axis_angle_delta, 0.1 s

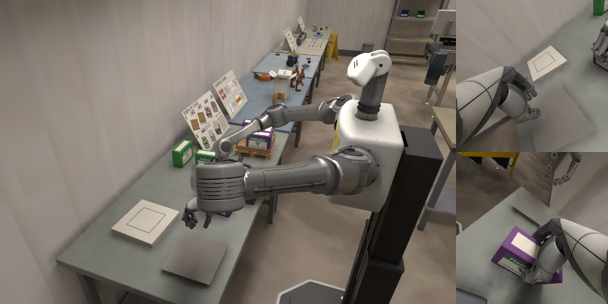R 586 -44 89, 0 -1 -100, 7 100 -1, 69, tips 12 8 134, 25 93 136, 7 93 136, -11 94 131. L 545 238 191, 0 0 -100, -100 0 0, 27, tips 15 -29 135, 25 -72 135, 6 -72 135, -11 -73 131. Base. Camera 172 975 986, 29 -81 -51, -94 -34 0

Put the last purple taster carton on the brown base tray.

right position: 0.0 0.0 0.1; rotation: 0.58 -0.71 -0.39 0.1; gripper: 6.7; thumb: 0.0 0.2 0.0; index: 0.0 -0.1 0.0; middle: 0.0 -0.2 0.0; ring: 0.0 -0.2 0.0
left position: 0.0 0.0 0.0; gripper: 2.7; thumb: 0.0 0.0 0.0; index: 0.0 0.1 0.0; middle: 0.0 0.0 0.0; ring: 0.0 0.1 0.0
base: 0.0 0.0 0.0
